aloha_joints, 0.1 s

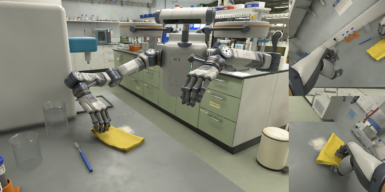R joints 62 39 -28 47 88 -90 -72, 546 -274 34, 6 13 -99, 37 92 14, 37, tips 15 21 124, 21 73 125, 4 73 125, -13 72 121, -28 73 110. L joints 97 45 -86 102 60 -47 42, 567 63 185, 36 -18 -91, -81 42 -40, 36, tips 15 -21 124, 21 -72 125, 4 -73 125, -12 -73 122, -28 -75 110. Torso joints 555. Camera 1181 73 402, -92 -24 -32, -26 97 1
[1.698, 0.783, -1.500, 1.772, 1.049, -0.822, 0.738, 0.38, 0.015, -0.021, 0.124, 0.021, -0.072, 0.125, 0.004, -0.073, 0.125, -0.012, -0.073, 0.122, -0.028, -0.075, 0.110, 1.081, 0.677, -0.494, 0.827, 1.528, -1.569, -1.256, 0.39, 0.015, 0.021, 0.124, 0.021, 0.073, 0.125, 0.004, 0.073, 0.125, -0.013, 0.072, 0.121, -0.028, 0.073, 0.110, 0.555]

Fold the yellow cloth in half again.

[1.698, 0.783, -1.500, 1.772, 1.049, -0.822, 0.738, 0.38, 0.015, -0.021, 0.124, 0.021, -0.072, 0.125, 0.004, -0.072, 0.125, -0.012, -0.073, 0.122, -0.028, -0.074, 0.110, 1.082, 0.677, -0.494, 0.828, 1.528, -1.569, -1.255, 0.38, 0.015, 0.021, 0.124, 0.021, 0.073, 0.125, 0.004, 0.073, 0.125, -0.013, 0.073, 0.122, -0.027, 0.075, 0.110, 0.555]
